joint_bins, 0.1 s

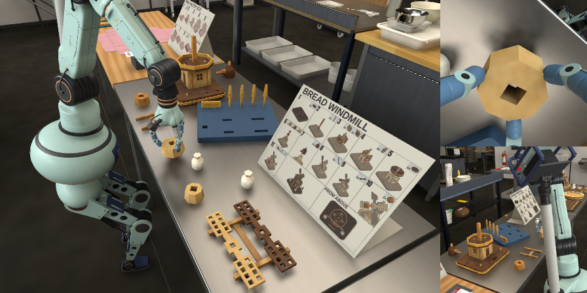R joints 45 9 117 8 47 -158, 272 -282 64, -1 -1 -100, -32 95 -1, 65, tips 0 -40 146, 36 20 147, -36 21 146. Torso joints 230. Base. Camera 229 -1127 690, 19 77 -61, 97 -24 0

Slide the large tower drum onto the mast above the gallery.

128 128 128 128 128 128 91 128 128 128 128 128 128 128 128 128 128 128 128 128
